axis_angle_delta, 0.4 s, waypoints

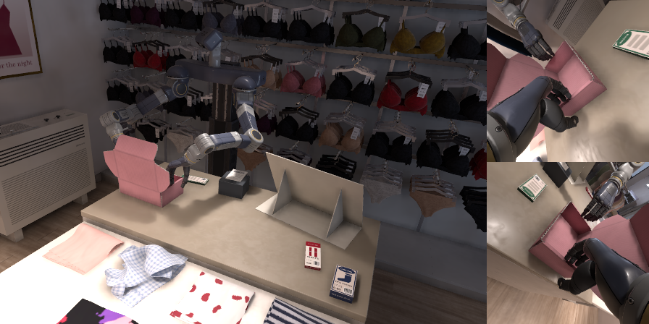R 607 -126 92, 21 1 -98, 2 100 1, 42, tips 15 18 124, 21 75 124, 4 76 126, -12 75 122, -28 77 109. L 613 158 93, 22 -3 -98, 4 100 -2, 42, tips 15 -18 124, 21 -75 125, 4 -75 125, -13 -75 122, -27 -78 109. Base. Camera 1716 939 820, -84 -36 -41, -42 90 7

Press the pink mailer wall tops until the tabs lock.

right position: 0.1 -0.3 -1.2; rotation: -0.89 0.40 -0.22 0.8; gripper: 4.2; thumb: 0.0 0.0 0.0; index: 0.0 -0.1 0.0; middle: 0.0 0.0 0.0; ring: 0.0 0.0 0.0; little: 0.0 0.0 0.0
left position: 0.0 0.1 -1.1; rotation: 0.94 0.34 0.00 1.3; gripper: 4.3; thumb: 0.0 0.0 0.0; index: 0.1 -0.1 0.1; middle: -0.1 0.0 0.0; ring: 0.0 0.0 0.0; little: 0.0 0.0 0.0
base: 0.0 0.0 0.0
